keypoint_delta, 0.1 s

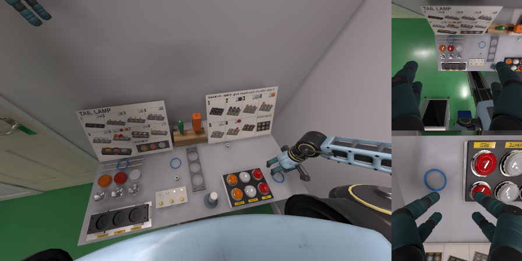R 380 593 215, 0 100 0, -98 0 -19, 49, tips 19 -33 131, 19 33 131, -19 33 131, -19 -33 131. L -360 69 304, 0 100 0, 98 0 18, 112, tips 19 66 131, 19 -66 131, -19 -66 131, -19 66 131. Base. Head -10 54. Camera 716, 0 81 59, 100 0 0

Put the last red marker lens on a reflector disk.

R549499504504499500495499499t500500500i500501500m500501500r500500500 L501500501499500499499500499 B500500500
